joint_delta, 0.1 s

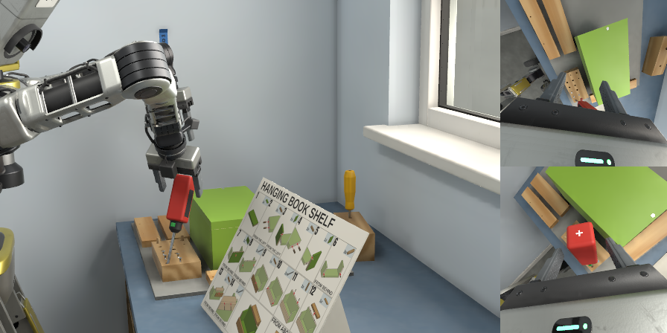R joints 112 23 -121 112 -88 32 30, 419 28 211, 19 49 -85, 85 -52 -11, 80. L joints 93 51 -76 110 88 -99 -61, 444 209 297, 18 0 -98, 85 -50 16, 64. Torso joints 443. Base. Camera 186 -1546 613, 24 95 -22, 97 -25 -3

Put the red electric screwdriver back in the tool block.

R477475490479467485527500 B500500500
